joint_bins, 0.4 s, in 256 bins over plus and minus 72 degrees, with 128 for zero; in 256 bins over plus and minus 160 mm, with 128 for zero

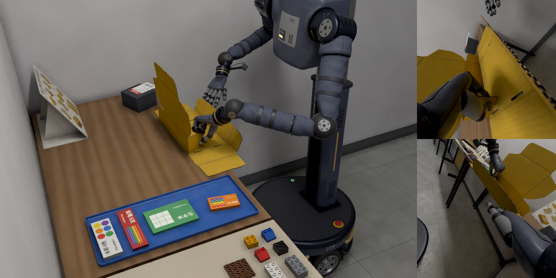R joints -41 41 8 122 74 -40 -49, 300 -259 783, 13 17 -98, 70 68 22, 28, tips 56 104 74, 26 140 101, 4 154 102, -17 145 98, -40 123 85. L joints 21 25 -37 100 47 -52 -57, 537 60 830, 51 -3 -86, -11 99 -10, 0, tips 13 -32 121, 18 -44 123, 6 -46 60, -11 -43 56, -22 -42 51. Torso joints 726. Base. Camera 1060 1442 1733, -32 -79 -52, -91 40 -5

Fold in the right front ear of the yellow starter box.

150 141 124 122 129 115 140 75 128 128 128 128 128 128 128 128 128 128 128 128 128 128 128 128 128 128 128 128 128 128 0 128 128 128 128 128 128 128 128 128 128 128 128 128 128 128 128 128 128 128
